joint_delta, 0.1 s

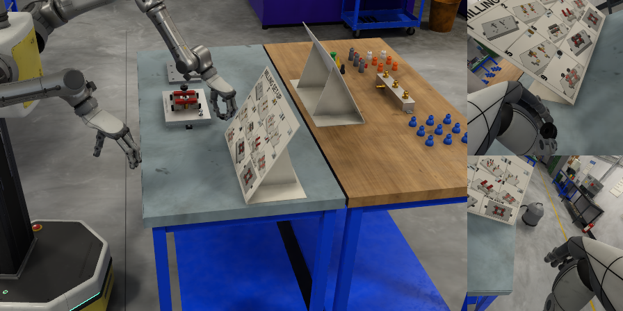R joints 20 106 -11 116 -101 67 -126, 503 -448 212, 0 1 -100, 94 -34 0, 104, tips 9 -10 133, 25 112 135, 6 113 135, -11 113 131. L joints 115 23 -148 83 153 4 3, 774 100 45, 3 -3 -100, -88 48 -4, 21, tips 15 -31 134, 26 -69 135, 7 -69 136, -11 -46 60. Torso joints 701. Base. Camera 843 -1717 1035, -1 84 -54, 100 2 0

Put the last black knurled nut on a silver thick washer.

R500501500500501500500500t500500500 L508509517481510439485486t500485496i499507498m500508497r500500500 B500500500
